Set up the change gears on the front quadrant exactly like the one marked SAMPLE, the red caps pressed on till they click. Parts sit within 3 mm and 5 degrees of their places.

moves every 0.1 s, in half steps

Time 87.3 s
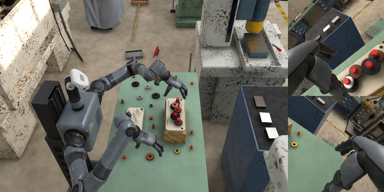C544 R493772436500600500599500487096t517487622i529606624m506607625r482607621e422772380 L532781534500600500401500514096t517513622i529394623m506393625r482393621e465781603

hold
L490498502
L475496502
L458494506
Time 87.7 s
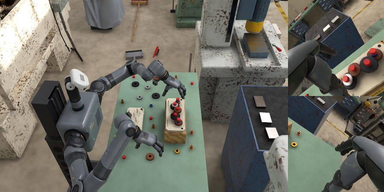C544 R493772436500600500599500487096t517487622i529606624m506607625r482607621e422772380 L529781535500600500401500514096t517513622i529394623m506393625r482393621e464781604

L447494508
L451498508
L468504504
L484508502
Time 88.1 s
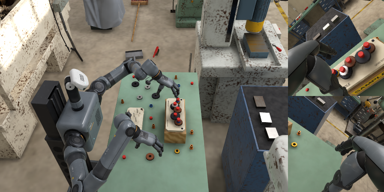C544 R493772436500600500599500487096t517487622i529606624m506607625r482607621e422772380 L520781536501600500401501514096t517513622i529394623m506393625r482393621e460780608

hold
hold
hold
hold
R500498500 L500498500
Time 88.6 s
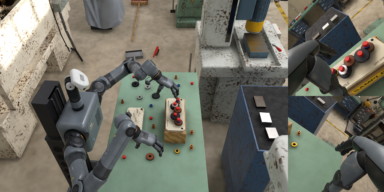C544 R493772436500600500599500487096t517487622i529606624m506607625r482607621e422772380 L520781536500600500401500514096t517513622i529394623m506393625r482393621e459781609

R500492500e500492500 L500492500e500490500
R500484500e500484500 L500484500e499482502
R498476499e498476499 L500476500e499474502
R497470501e498470499 L500470500e500470500
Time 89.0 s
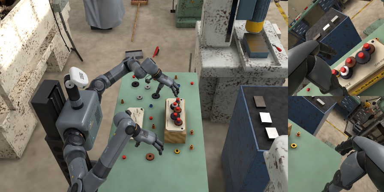C544 R493768436500600500599500487096t517487622i529606624m506607625r482607621e422769380 L520777536500600500401500514096t517513622i529394623m506393625r482393621e459777609

R500462500e500462500 L500462500e500464500
R500456500e502458501 L499456502e500458500
R500450500e504454502 L500450500e501454498
R500448500e504452502 L500446500e503452497
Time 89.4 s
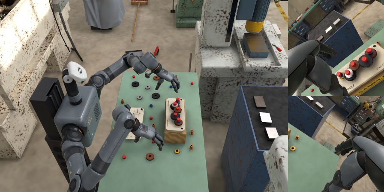C544 R493758436500600500599500487096t517487622i529606624m506607625r482607621e423760380 L520767536500600500401500514096t517513622i529394623m506393625r482393621e459768608

R500450500e502454501 L498450499e501454498
R499456502e500458500 L498456499e500458500
R499462502e500462500 L500462500e500462500
R500462500e500462500 L500462500e500462500
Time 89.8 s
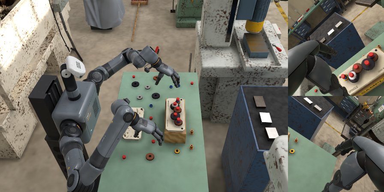C544 R493749436500600500599500487096t517487622i529606624m506607625r482607621e423751380 L520757536500600500401500514096t517513622i529394623m506393625r482393621e460759608

R500462500e500462500 L500462500e500462500
R500462500e500462500 L500462500e500462500
R500462500e500462500 L500464500e499462502
R500458500e500460500 L500460500e500460500
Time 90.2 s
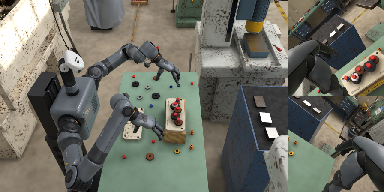C544 R493740436500600500599500487096t517487622i529606624m506607625r482607621e423743380 L520749536500600500401500514096t517513622i529394623m506393625r482393621e460751608

R500462500e498462499 L499462502e500462500
R498464499e498464499 L499462502e500464500
R498462499e500464500 L500462500e500462500
R500460500e502462501 L500462500e500462500
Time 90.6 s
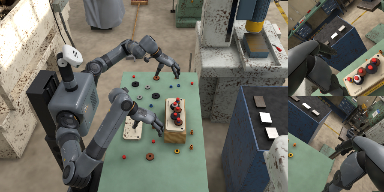C544 R493732436500600500599500487096t517487622i529606624m506607625r482607621e423734380 L520741536500600500401500514096t517513622i529394623m506393625r482393621e460742608

R500464500e500462500 L500464500e499462502
R499462502e498460499 L500462500e500460500
R499460502e500460500 L498460499e500460500
R500460500e500460500 L498460499e500460500
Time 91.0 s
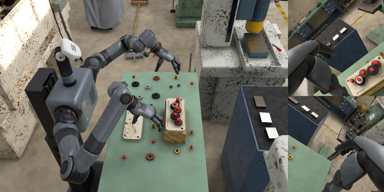C544 R493723436500600500599500487096t517487622i529606624m506607625r482607621e423726380 L520733536500600500401500514096t517513622i529394623m506393625r482393621e460734608

R500462500e498460499 L500462500e500460500
R500460500e500460500 L500458500e500460500
R500460500e500462500 L500460500e500460500
R500462500e500464500 L500462500e500464500
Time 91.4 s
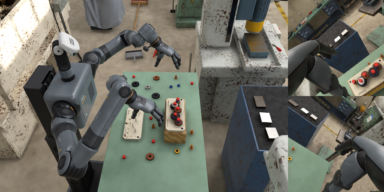C544 R493715436500600500599500487096t517487622i529606624m506607625r482607621e423717380 L520724536500600500401500514096t517513622i529394623m506393625r482393621e460725608

R500464500e500466500 L500464500e500466500
R500468500e500468500 L500468500e500468500
R498468499e500468500 L500470500e500470500
R498464499e500466500 L499466502e500466500
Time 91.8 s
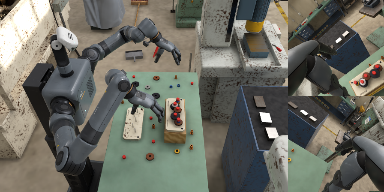C544 R493708436500600500599500487096t517487622i529606624m506607625r482607621e423710380 L520717536500600500401500514096t517513622i529394623m506393625r482393621e460718608

R500466500e500464500 L499464502e499464502
R500462500e500462500 L498460499e500462500
R499462502e500462500 L498462499e500462500
R500462500e500462500 L500464500e500462500
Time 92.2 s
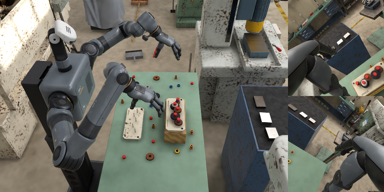C544 R493700436500600500599500487096t517487622i529606624m506607625r482607621e423702380 L520709536500600500401500514096t517513622i529394623m506393625r482393621e460710608

R500462500e500462500 L500462500e500462500
R500464500e498462499 L500462500e500462500
R500466500e498464499 L500466500e499464502
R498472499e496466498 L500472500e497466503
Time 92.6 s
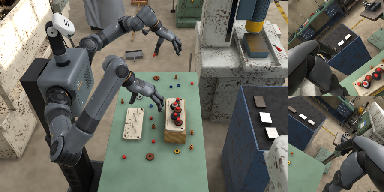C544 R493692436500600500599500487096t517487622i529606623m506607625r482607621e423694380 L520701536500600500401500514096t517513622i529394623m506393625r482393621e460702608

R498480499e494474498 L500480500e497474503
R500488500e498484499 L500488500e499484502
hold
hold
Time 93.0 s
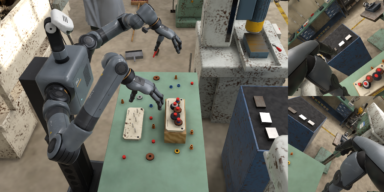C544 R493690436500600500599500487096t517487622i529606624m506607625r482607621e422690380 L520699536500600500401500514096t517513622i529394623m506393625r482393621e459698609

hold
hold
hold
B498500500
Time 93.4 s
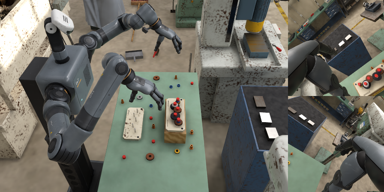C544 R493690436500600500599500487096t517487622i529606623m506607625r482607621e422690380 L520699536500600500401500514096t517513622i529394623m506393625r482393621e459698609

B489500500
L497498501 B474500500
B460500500
B452500500
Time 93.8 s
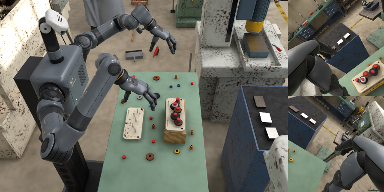C544 R483691437499600500599501487096t517487622i529606623m506607625r482607621e413690381 L510700537499600500401499514096t517513622i529394623m506393625r482393621e449698610

B451500500
B458500500
B473500500
R523508497 B490500501
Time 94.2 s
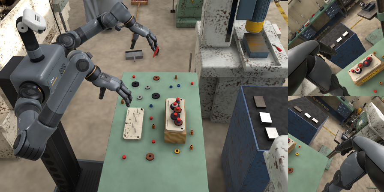C544 R461689440502600500599498487096t517487622i529606623m506607625r482607621e395690383 L488697540502600500401502514096t517513622i529394623m506393625r482393621e432698613

B499500506
B501500515
B501500527
R484492506 L484492506 B500500537
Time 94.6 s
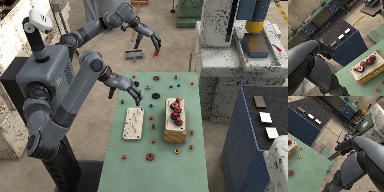C544 R471691445500600501600501492096t517487622i529606623m506607625r482607621e400690385 L492700546499600501400499508096t517513622i529394623m506393625r482393621e428698615

B500500545
R492496508 L491496507 B500500552
B500500559
B500500565
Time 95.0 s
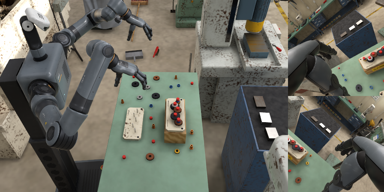C544 R477690465500600500600500508096t517487622i529606623m506607625r482607621e418690394 L482699569500600500400500492096t517513622i529394623m506393625r482393621e410698625

L506502501 B500500570
B500500575
R490496504 B500500580
B500500582
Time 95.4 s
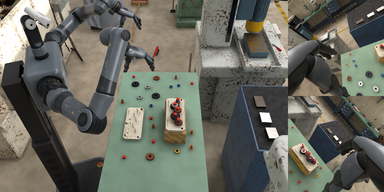C544 R484690494500600500595500530096t517487622i529606623m506607625r482607621e442690410 L465699596500600500405500470096t517513622i529394623m506393625r482393621e383698635

B500500583
B500500583
B500500582
L499500497 B500500579
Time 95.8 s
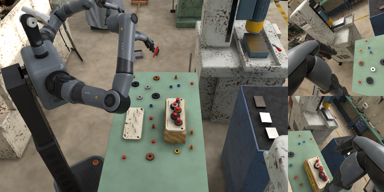C544 R484690526500600500585500553096t517487622i529606623m506607625r482607621e463690435 L440699621500600500415500448096t517513622i529394623m506393625r482393621e351698638

B500500575
B500500571
R498498499 B500500565
B500500558
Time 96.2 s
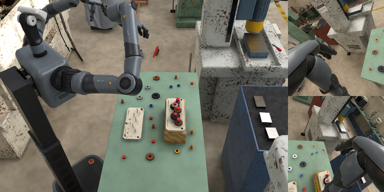C544 R476690553500600500572500569096t517487622i529606623m506607625r482607621e476690460 L414699636500600500427500431096t517513622i529394623m506393625r482393621e323698635

R503500497 B500500550
L503500497 B500500542
R502500496 L503498497 B500500534
B500500524
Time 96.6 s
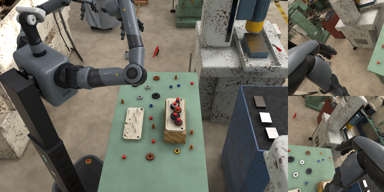C544 R470690567500600500564500577096t517487622i529606623m506607625r482607621e481690476 L399699642500600500436500423096t517513622i529394623m506393625r482393621e306698629

B500500515
R502500496 L503500497 B501500505
B507500500
B517500499
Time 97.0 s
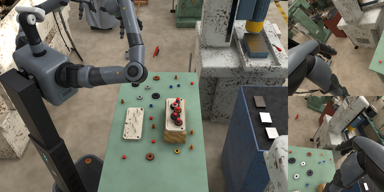C544 R470690569500600501562499578096t517487622i529606623m506607625r482607621e482690480 L398699643500600500437500422096t517513622i529394623m506393625r482393621e304698629

L505502504 B529500499
B539500500
B548500500
B555500500
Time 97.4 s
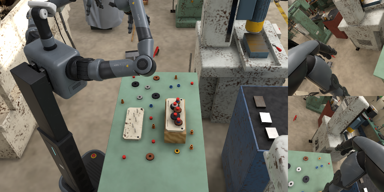C544 R481690584500600500562500578096t517487622i529606623m506607625r482607621e492690492 L409699658500600500437500422096t517513622i529394623m506393625r482393621e314698641

B559500500
B561500500
B560500500
B557500499
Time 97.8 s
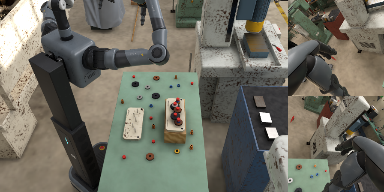C544 R498690604500600500562500578096t517487622i529606623m506607625r482607621e508690513 L426699679500600500437500422096t517513622i529394623m506393625r482393621e330698662

B551500499
B544500500
B535500500
R495496491 B524500500
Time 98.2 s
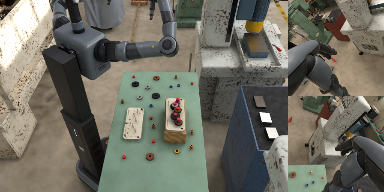C544 R510691619500600500562500578096t517487622i529606623m506607625r482607621e520690528 L438700694500600500437500422096t517513622i529394623m506393625r482393621e342698677

B512500500
B504500498
B500500490
B499500480
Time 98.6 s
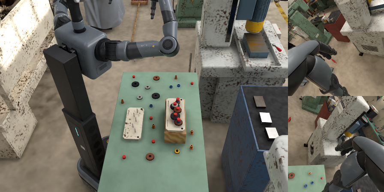C544 R511690617500600500564500577096t517487622i529606623m506607625r482607621e522690529 L440699693500600500436500423096t517513622i529394623m506393625r482393621e345698680

R501500498 L503500499 B499500468
B500500459
R507502499 B500500450
L505500498 B500500444
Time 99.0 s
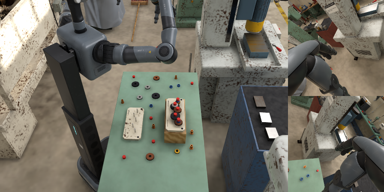C544 R518690602500600500573500568096t517487622i529606623m506607625r482607621e517690514 L457699686500600500427500432096t517513622i529394623m506393625r482393621e360698685

B500500437
R498498495 B500500431
B500500425
L501500498 B500500422
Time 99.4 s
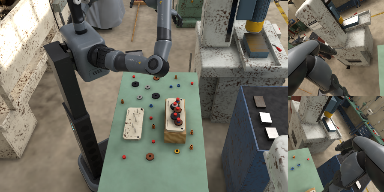C544 R524690575500600500586500552096t517487622i529606623m506607625r482607621e506690490 L482699670500600500414500449096t517513622i529394623m506393625r482393621e386698689

B500500419
B500500418
B500500418
B500500419
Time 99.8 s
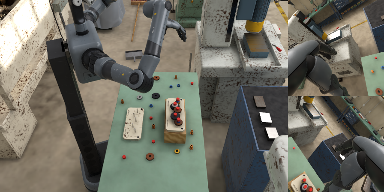C544 R525690543500600500596500529096t517487622i529606623m506607625r482607621e486690465 L507699645500600500404500471096t517513622i529394623m506393625r482393621e418698687

B500500422
B500500425
B500500431
B500500437
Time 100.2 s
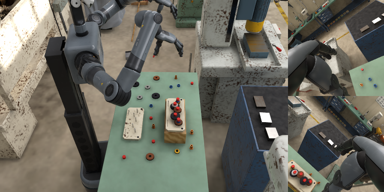C544 R518690515500600500600500508096t517487622i529606623m506607625r482607621e463690447 L523699619500600500400500492096t517513622i529394623m506393625r482393621e446698679

B500500445
B500500453
R498500504 L498498504 B500500462
B500500471
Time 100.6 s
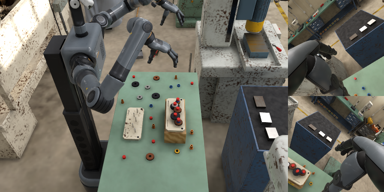C544 R511690499500600500600500495096t517487622i529606623m506607625r482607621e446690438 L530699601500600500400500506096t517513622i529394623m506393625r482393621e463698670

R500498504 B500500481
L500502504 B500500491
R500500504
R500500504 L498500504
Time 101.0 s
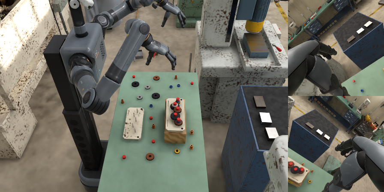C544 R510690496500600500600500492096t517487622i529606623m506607625r482607621e442690437 L531699598500600500400500508096t517513622i529394623m506393625r482393621e467698667

hold
hold
hold
hold
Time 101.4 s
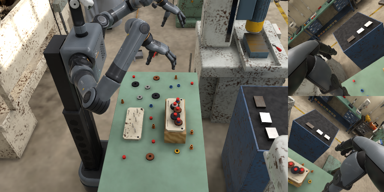C544 R510690497500600500600500492096t517487622i529606623m506607625r482607621e442690437 L531699598500600500400500508096t517513622i529394623m506393625r482393621e467698667

Rm500497500
Rm500481498r501487501
Rm500453484r503461495
Ri500499500m500443461r505439469
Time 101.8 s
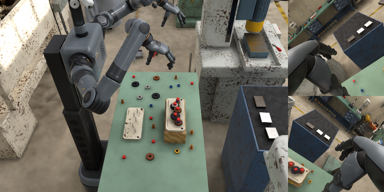C544 R510690497500600500600500492086t517487622i529606624m506573617r484580620e443690437 L531699598500600500400500508096t517513622i529394623m506393625r482393621e467698668

Rm500459455r504448452
Rm500483466r501473452
Rr500494473
hold
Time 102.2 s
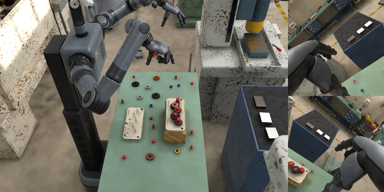C544 R510690497500600500600500492071t517487622i529605624m506544576r487540568e443690437 L531699598500600500400500508096t517513622i529394623m506393625r482393621e467698668

Rr500500497
R499500502
R498502506504498502500
R498506510507496505500
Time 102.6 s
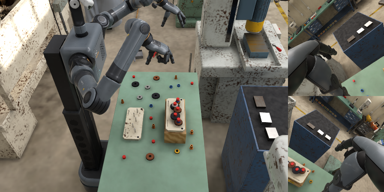C544 R509690498499600502600501493071t517487622i529605624m506544575r487540567e443690437 L531699598500600500400500508096t517513622i529394623m506393625r482393621e467698667

R497512516512496507500e498502499
R496516524518494510500e496502498
R492516534522492514500e498502499
R489516541528492516500e500504500
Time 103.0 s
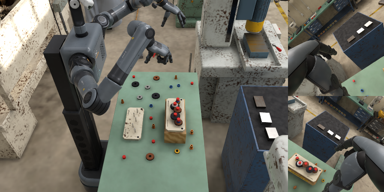C544 R508694504490598515599510499071t517487622i529605624m506544575r487540567e442691437 L531699598500600500400500508096t517513622i529394623m506393625r482393621e467698667

R487516547535494519500e497512497
R486514553542496524500e499514497
R485510561549498527500e499516497
R485502567558502533500e499518497
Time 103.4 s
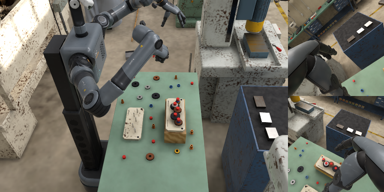C544 R504696517472585545596528507071t517487622i529605624m506544575r487540567e442694436 L531699598500600500400500508096t517513622i529394623m506393625r482393621e467698667

R486494574565510541500e499522497
R491486579572518550500e499526497
R498476577578526561500e500530500
R509466571583534576500e496534498
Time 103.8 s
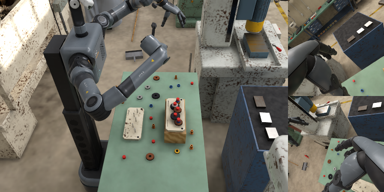C544 R502690535458533584580558517071t517487622i529605624m506544575r487540567e443699436 L531699598500600500400500508096t517513622i529394623m506393625r482393621e467698667

R528464557585542592500e499536497
R553468540586548610500e496538498
R577486518586552625500e496546500
R600514495583554637500e493548501
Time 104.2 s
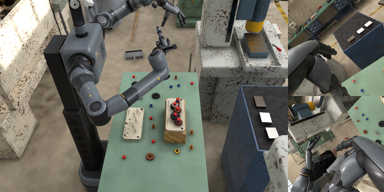C544 R517682542500454589525586544071t517487622i529605624m506544575r487540567e442707436 L531699598500600500400500508096t517513622i529394623m506393625r482393621e467698667

R612552476580554645500e487544499
R613592463576554649500e487540499
R604626455572552648500
R585646453566552641500
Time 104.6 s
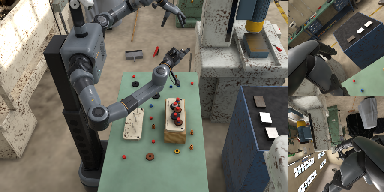C544 R543704532582463545473544586071t517487622i529605624m506544575r487540567e441716436 L531699598500600500400500508096t517513622i529394623m506393625r482393621e467698667

R562654457562554631500
R538650462558554620500
R517638464555556610500e499528508
R503622467552558598500e503520508
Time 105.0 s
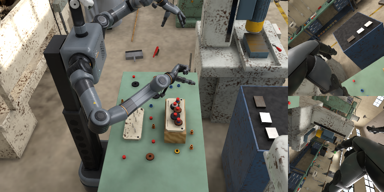C544 R551737523594534506499486599071t517487622i529605624m506544575r487540567e440723438 L531699598500600500400500508096t517513622i529394623m506393625r482393621e467698667

R494606469548558588500e505518509
R488590471543560577500e507518509
R485574474539560567500e509516510
R482564475537560557500e509516510
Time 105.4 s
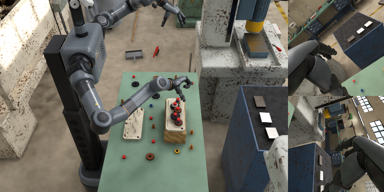C544 R547757516560579490553470580071t517487622i529605624m506544575r487540567e441726440 L531699598500600500400500508096t517513622i529394623m506393625r482393621e467698667

R480554476533560551500e507514509
R478546480529558545500e509512510
R477540482526556537500e507512509
R477536484523554534500e508512508
